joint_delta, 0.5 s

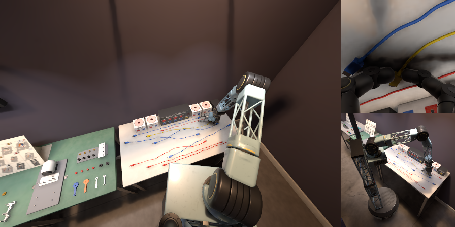R joints 19 72 7 91 -33 4 -66, 772 -157 906, 24 0 -97, 13 99 3, 10, tips 0 -18 159, 30 123 159, 0 16 161, -30 125 157. Torso joints 849. Base. Head 6 53. Camera 14 211 1992, 60 6 -80, 10 -100 0

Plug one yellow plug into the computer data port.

R500502500498500500500490t500518488i500487510m500470479r500486511
